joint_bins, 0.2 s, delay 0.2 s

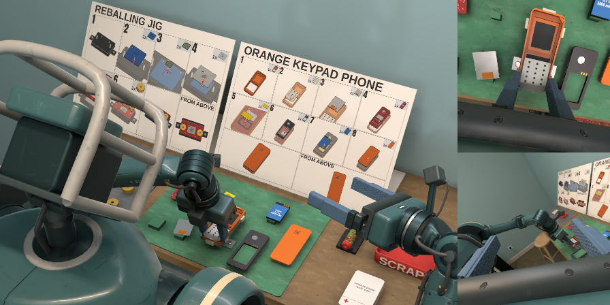R joints 21 40 28 118 -57 88 -9, 364 -255 359, 24 97 -7, 90 -25 -35, 110. L joints 60 20 -71 101 -130 98 71, 465 40 45, 24 -1 -97, 0 -100 1, 39. Torso joints 380. Camera -431 -522 1105, 67 39 -63, 49 -87 -1

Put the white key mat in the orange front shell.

128 128 128 128 128 128 128 255 128 128 128 127 128 128 127 80 128
